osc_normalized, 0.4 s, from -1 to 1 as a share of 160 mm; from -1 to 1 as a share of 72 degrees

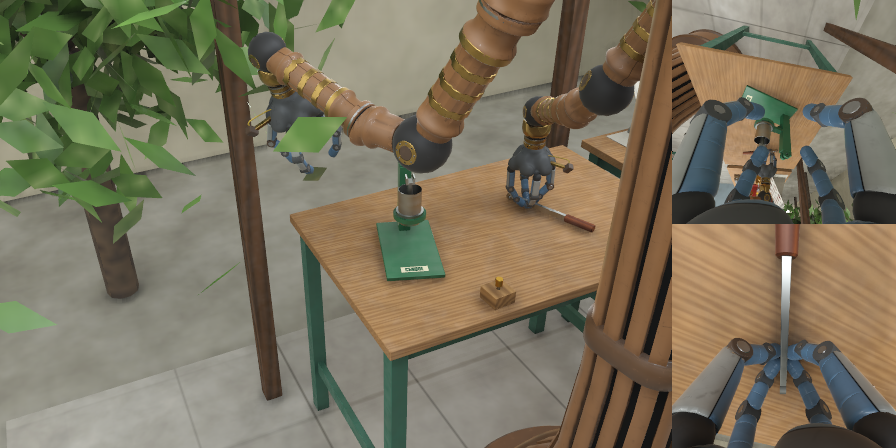R 593 -322 802, 0 0 -100, 48 88 0, 12, tips 0 -17 178, 15 2 178, 2 14 177, -15 -3 177. L 670 338 1119, 2 -33 -95, 67 71 -23, 80, tips 0 50 179, 50 -1 179, 0 -50 179, -50 0 179. Base. Camera -641 1019 1854, 74 -41 -54, -51 -86 -4

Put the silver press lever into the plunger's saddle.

[0.001, 0.001, 0.050, 0.000, 0.000, 0.000, 1.00, 0.006, 0.020, -0.013, -0.019, -0.017, -0.014, -0.004, -0.019, -0.013, 0.018, 0.014, -0.011, 0.000, 0.000, 0.000, 0.000, 0.000, 0.000, 0.18, 0.000, 0.000, 0.000, 0.000, 0.000, 0.000, 0.000, 0.000, 0.000, 0.000, 0.000, 0.000, 0.000, 0.000, 0.000]
